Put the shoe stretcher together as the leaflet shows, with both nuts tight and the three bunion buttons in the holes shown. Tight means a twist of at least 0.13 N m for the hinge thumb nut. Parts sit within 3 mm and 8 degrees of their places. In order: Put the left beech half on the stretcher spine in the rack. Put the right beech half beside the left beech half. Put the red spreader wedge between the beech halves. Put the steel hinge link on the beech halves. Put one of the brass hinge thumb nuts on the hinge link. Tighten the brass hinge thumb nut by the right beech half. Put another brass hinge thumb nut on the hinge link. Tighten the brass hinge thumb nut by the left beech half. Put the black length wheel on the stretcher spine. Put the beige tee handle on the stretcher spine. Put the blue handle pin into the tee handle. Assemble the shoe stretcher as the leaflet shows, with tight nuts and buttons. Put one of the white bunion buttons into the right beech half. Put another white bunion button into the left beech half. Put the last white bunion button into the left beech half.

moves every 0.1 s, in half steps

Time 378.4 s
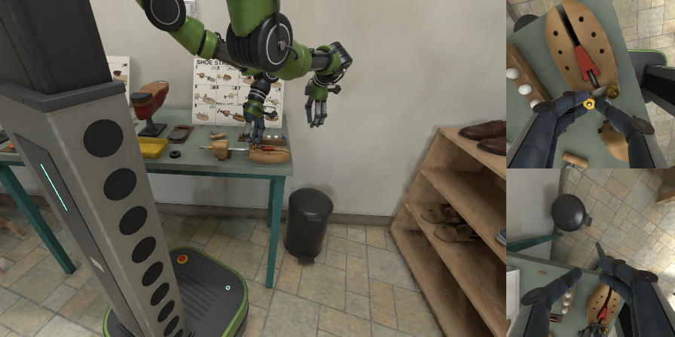C534 R556589459501600501529500404023t500479646i512519646m488519646e502516380 L501603445500600500445500417007t500514646i512490647m488490647e440503436

Lt500495500i500506500m500503500
L498500501i500506500m500500499
L498502501500516500500t500494500
L498502501500536500500t500494499i500501499
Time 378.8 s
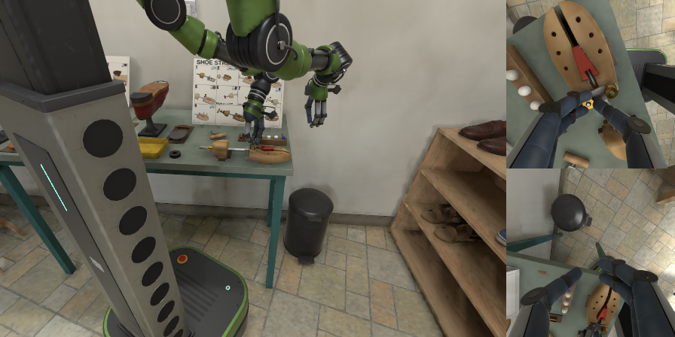C534 R556589459501600501529500404023t500479646i512519646m488519646e502516380 L501603445500600500441499419002t500511646i512494648m488490647e441503437

L496502502500550500500t500494499
L497502503502554499500t500496498i500504498m500504499
L497502503502554499500t500494497i500507498m500507498
L500502504502556499500t500491496i500509497m500509497
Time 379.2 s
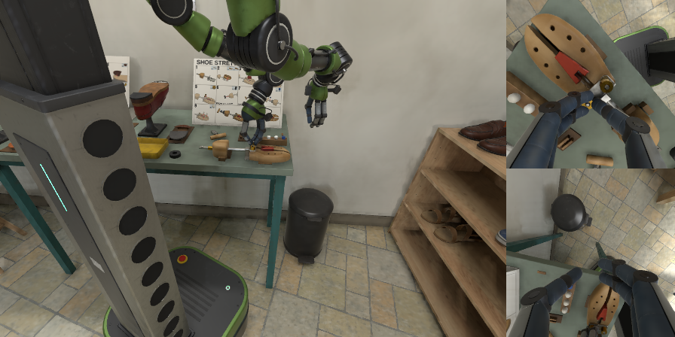C534 R556589459501600501529500404023t500479646i512519646m488519646e502516380 L501603445500600500418500443000t500509645i512497646m488492646e446500436

L499502503500556500500t500494497i500506498m500505498
L499500503500556500500t500494498
L501500502500556500500t500494498i500503499m500503499
L501500502502554499500t500493497m500504498
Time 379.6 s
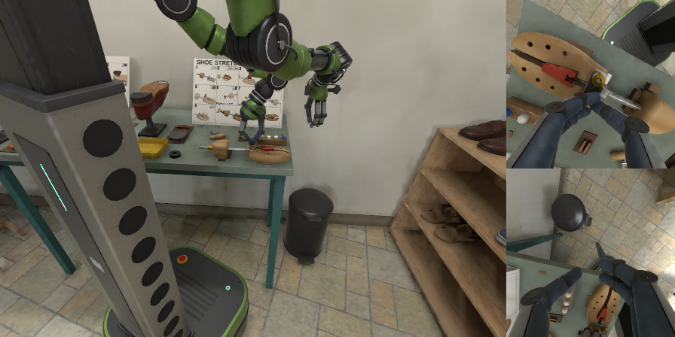C534 R556589459501600501529500404023t500479646i512519646m488519646e502516380 L500604446499600500403499474000t500507644i512505642m488494645e450497435

L504500500501554497500m500504499
L504498498501556497500
L504498498501556497500t500494498
L504498498500556500500
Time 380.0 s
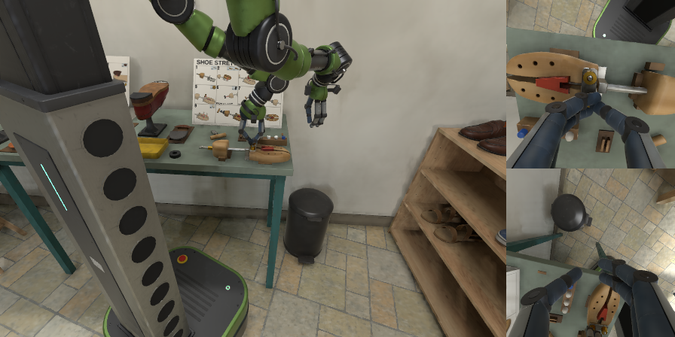C534 R556589459501600501529500404023t500479646i512519646m488519646e502516380 L500604446500600500400500507000t500507644i512506642m488497644e448499432

L504498498500556500500
L503498497500556500500
L503498497499556498500
L503498497501554497500t500493497
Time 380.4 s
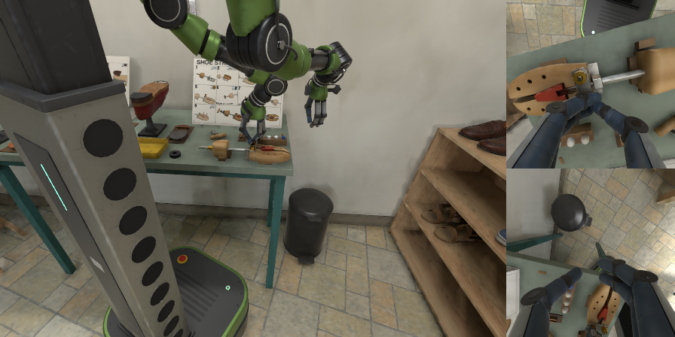C534 R556589459501600501529500404023t500479646i512519646m488519646e502516380 L500603446499600500409499540000t500506644i512506642m488497644e445501429

L503498497501538497500
Li500497502m500502500
L504500494500506500500
hold
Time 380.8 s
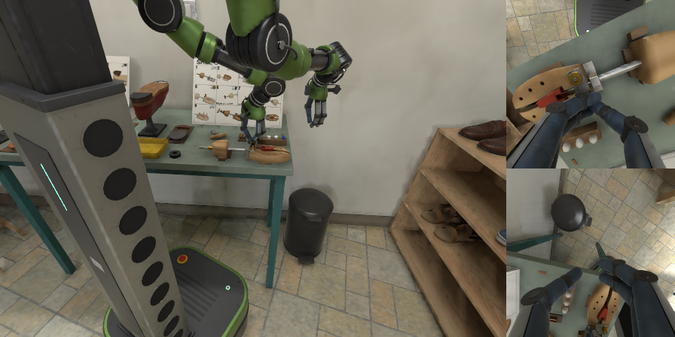C534 R556589459501600501529500404023t500479646i512519646m488519646e502516380 L500603447499600500414499551000t500506644i512506643m488499644e442503427

Li500498501
L502500495
hold
hold
hold
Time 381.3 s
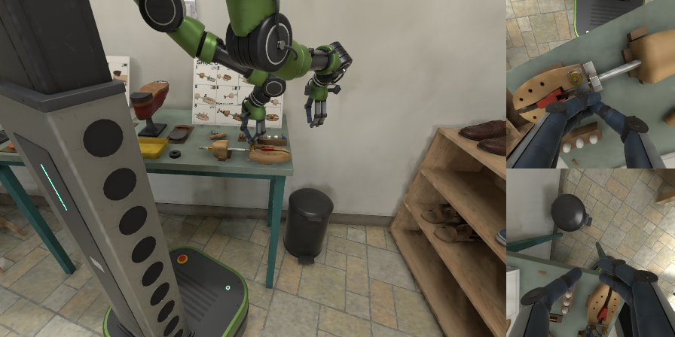C534 R556589459501600501529500404023t500479646i512519646m488519646e502516380 L500603447499600500414499552000t500506644i512506643m488499644e443503427

L499498498500500500500
Li500496501
L499498498t500494498i500497501
Li500499501
hold
Lt500498499i500496502m500497500
Lt500506501i500486503m500490502
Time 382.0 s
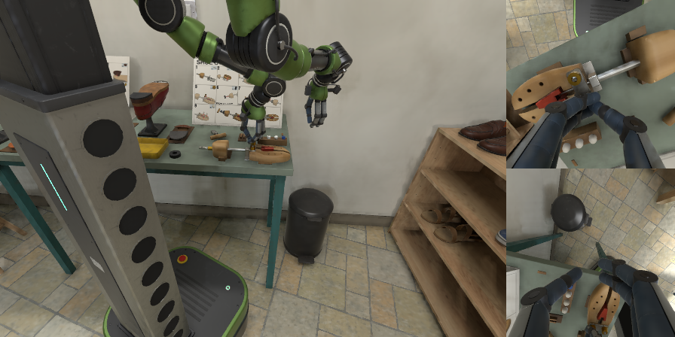C534 R556589459501600501529500404023t500479646i512519646m488519646e502516380 L500603447499600500414499552000t500505644i512505643m488499644e443503427

Lt500513501i500484502m500484502
Lt500514502i500482503m500483503
Lt500510501i500476505m500482504
Li500472506m500481505
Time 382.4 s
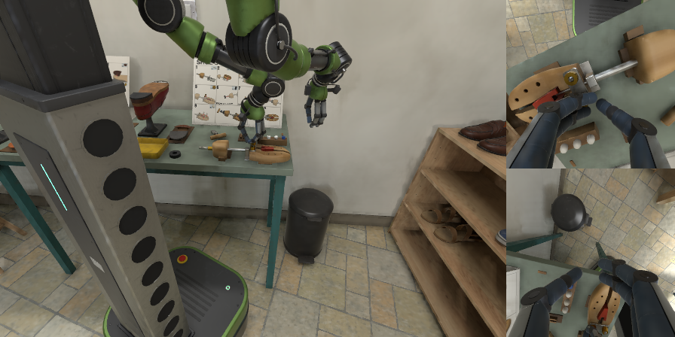C534 R556589459501600501529500404023t500479646i512519646m488519646e502516380 L499604447498600500414498552004t500518645i512499641m488493643e442503428

Li500470506m500480505
Li500468506m500479505
Li500467506m500478505
Li500465507m500477506
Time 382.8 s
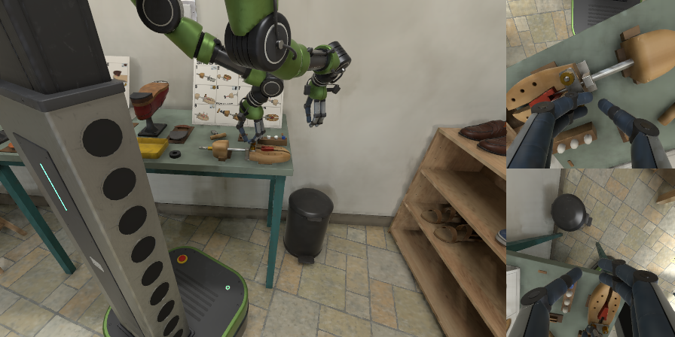C534 R555588459501600501529500404023t500479646i512519646m488519646e502516380 L498604448498600500414498552011t500519646i512494641m488489643e442504428

Li500463507m500477506
Li500461507m500476506
Li500459507m500475506
L518498487498498496500i500457507m500474507
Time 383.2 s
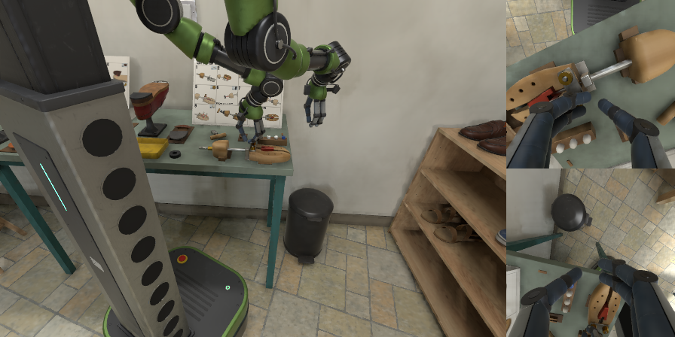C534 R555588459501600501529500404023t500479646i512519646m488519646e502516380 L498603448498600500414498551013t500519646i512492642m488487644e441504428

L522498485500482496500i500455507m500473507
L523498483500458496500i500453506m500473507
L525498482500440496500i500451505m500472506
L526498484500430496500i500449505m500471506
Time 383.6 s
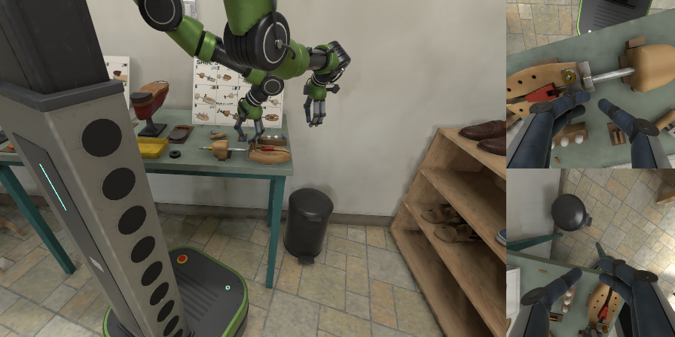C534 R555588459501600501529500404023t500479646i512519646m488519646e502516380 L497603447498600501406498533014t500519646i512491643m488486645e444502429

L529496487500428496500i500447505m500470507
L531496490500428496500i500446505
L532496494499428494500m500469506
L534498497499428494500i500447504m500468506
